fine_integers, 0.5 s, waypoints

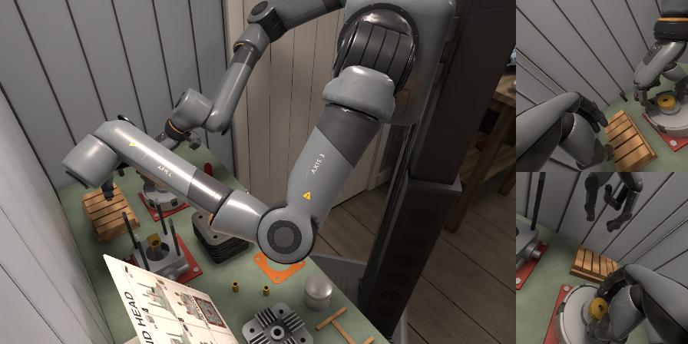R 541 140 77, 1 0 -100, 90 43 0, 44, tips 17 17 123, 26 77 125, 6 77 124, -13 40 67. L 600 280 159, 13 -11 -99, -75 65 -17, 30, tips 17 -24 123, 26 -70 125, 6 -70 124, -13 -40 67. Base. Camera 103 783 743, 20 -72 -66, -97 -25 -2
54149,14004,7729,16773,26483,-16,4362,1690,1668,12348,2625,7668,12471,560,7692,12423,-1311,4021,6653,60026,27987,15886,-12729,27860,-2369,2978,1651,-2382,12317,2564,-7023,12475,560,-6996,12440,-1307,-3980,6656,0,0,0

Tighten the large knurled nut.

54105,13954,7749,8176,30392,-12,4390,1703,1635,12350,2664,7618,12468,560,7652,12417,-1324,4012,6625,60030,27984,15906,-12728,27859,-2363,2991,1661,-2373,12319,2536,-7031,12472,560,-7002,12437,-1355,-3975,6668,-4,-1,-2
